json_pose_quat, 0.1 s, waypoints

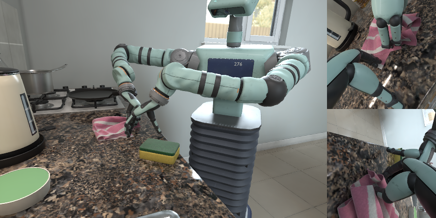R 456 -283 17, 39 -7 -92, 30 95 5, 2, tips 14 35 102, 17 50 104, 3 50 104. L 494 -203 15, -2 5 -100, -49 87 6, 81, tips 13 10 103, 18 -89 104, 4 -89 105. Camera 1005 99 266, -87 -40 -28, -42 91 2
{"right": {"position": [0.456, -0.283, 0.017], "rotation": [0.200, 0.154, 0.968, -0.004], "gripper": 0.002, "thumb": [0.014, 0.035, 0.102], "index": [0.017, 0.050, 0.104], "middle": [0.003, 0.050, 0.104]}, "left": {"position": [0.494, -0.203, 0.015], "rotation": [0.005, 0.256, -0.966, -0.029], "gripper": 0.081, "thumb": [0.013, 0.010, 0.103], "index": [0.018, -0.089, 0.104], "middle": [0.004, -0.089, 0.105]}}

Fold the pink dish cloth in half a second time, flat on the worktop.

{"right": {"position": [0.457, -0.283, 0.018], "rotation": [0.200, 0.155, 0.967, -0.004], "gripper": 0.000, "thumb": [0.014, 0.041, 0.099], "index": [0.017, 0.044, 0.102], "middle": [0.003, 0.048, 0.103]}, "left": {"position": [0.494, -0.203, 0.013], "rotation": [0.008, 0.255, -0.966, -0.034], "middle": [0.004, -0.091, 0.105]}}
